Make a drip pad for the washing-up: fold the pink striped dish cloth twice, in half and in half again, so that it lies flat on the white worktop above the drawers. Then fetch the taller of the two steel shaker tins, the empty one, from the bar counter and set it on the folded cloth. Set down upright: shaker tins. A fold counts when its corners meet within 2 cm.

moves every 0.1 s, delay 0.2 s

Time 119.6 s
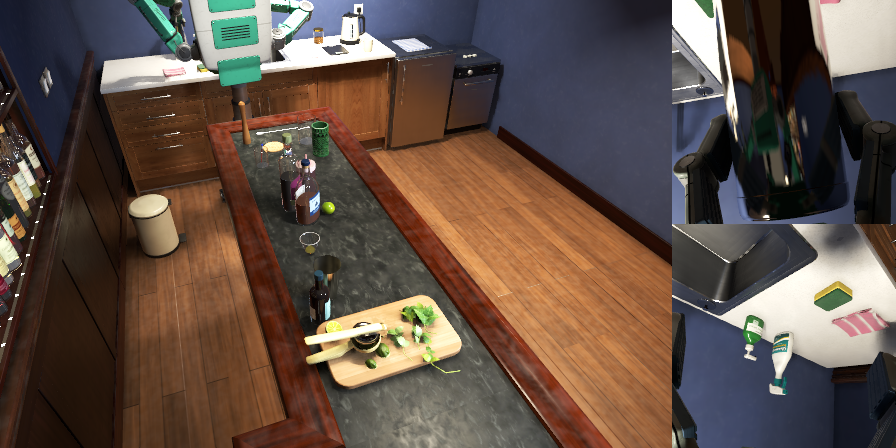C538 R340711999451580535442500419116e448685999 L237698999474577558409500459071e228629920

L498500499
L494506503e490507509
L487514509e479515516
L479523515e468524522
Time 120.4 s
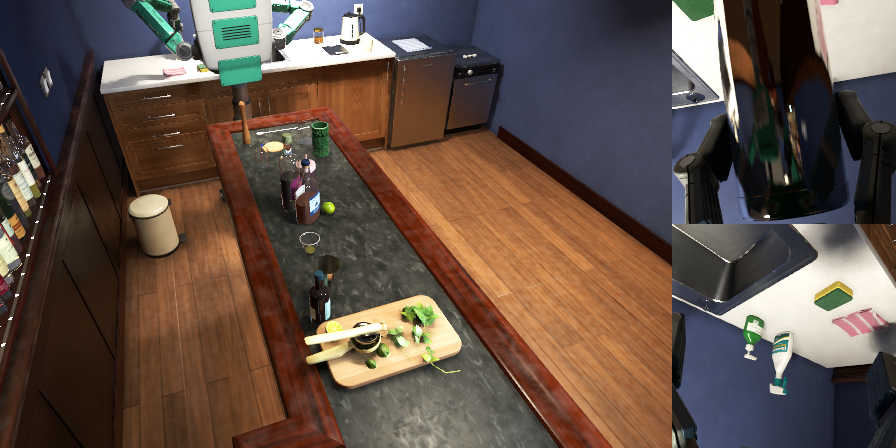C538 R340711999451580535442500419116e447684999 L224714999474577558409500459071e216639930

L469535522e488519529
L470536522e491519530
L471537521e495518531
L474537519
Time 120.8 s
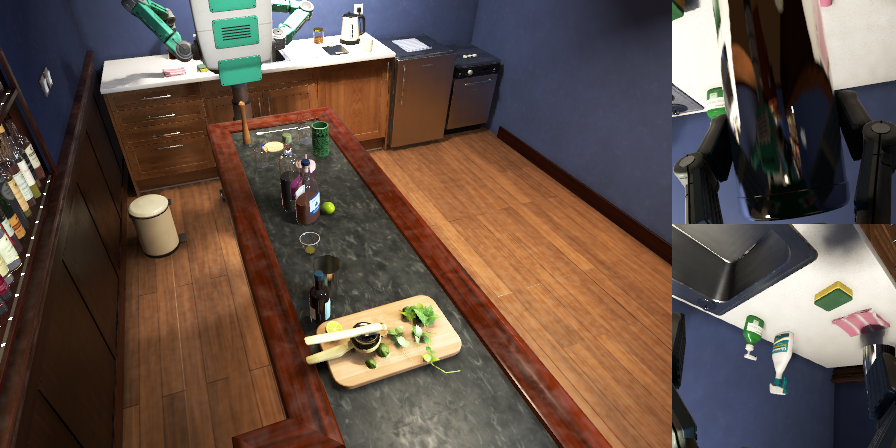C538 R340711999451580535442500419116e447684999 L213727999474577558409500459071e211646941

L478536516
L484533511
L488529508
L492522505
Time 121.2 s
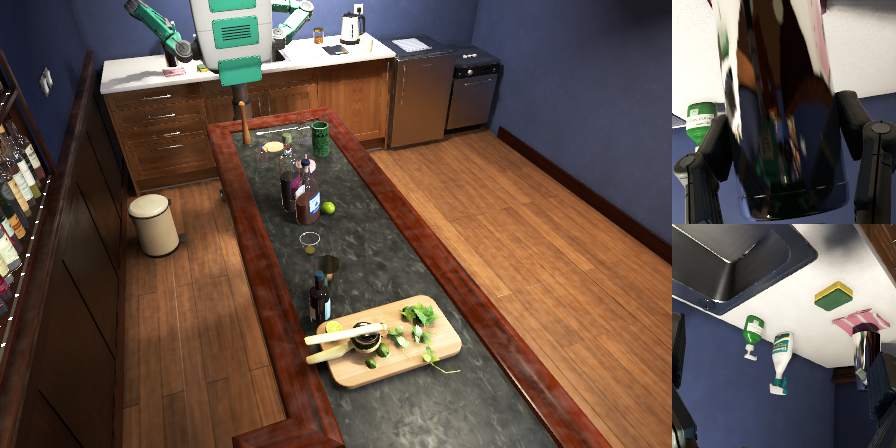C538 R340711999451580535442500419116e447684999 L203743999474577558409500459071e209654952

L495516503
L498507501
hold
hold
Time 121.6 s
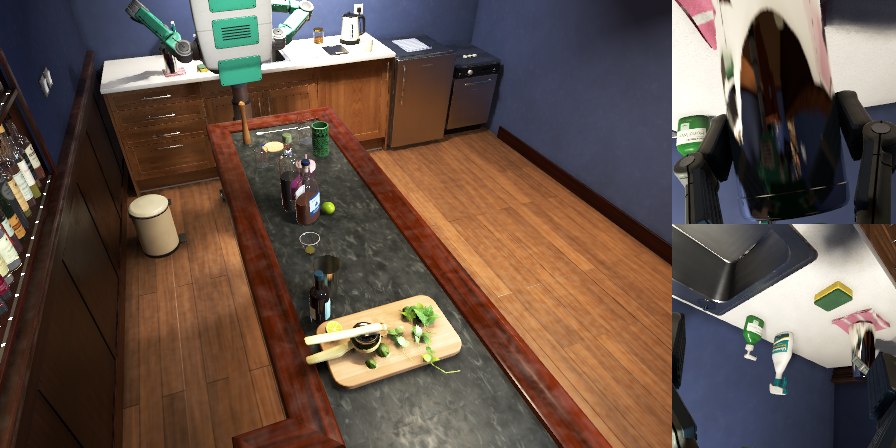C538 R340711999451580535442500419116e447684999 L200751999474577558409500459071e207659956

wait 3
L501498499
hold
hold
L501499499
L501501499
L501503499
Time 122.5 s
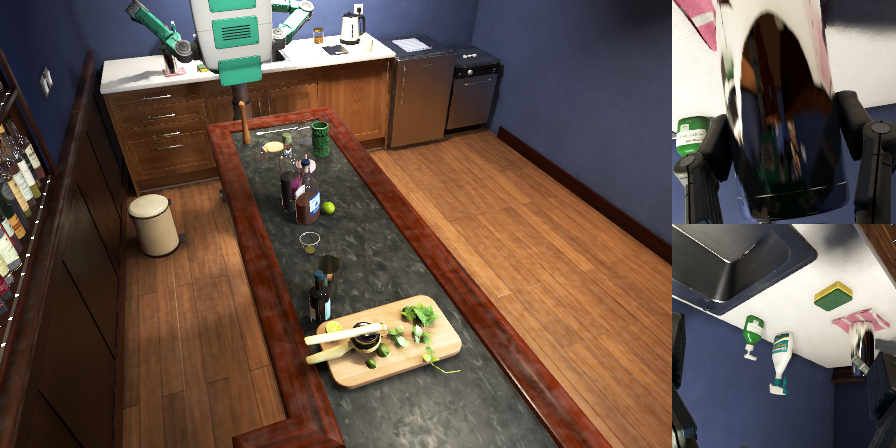C538 R340711999451580535442500419116e447684999 L201751999474577559409500459071e207659956

L501503499
L501503498
L501502498
L501502498
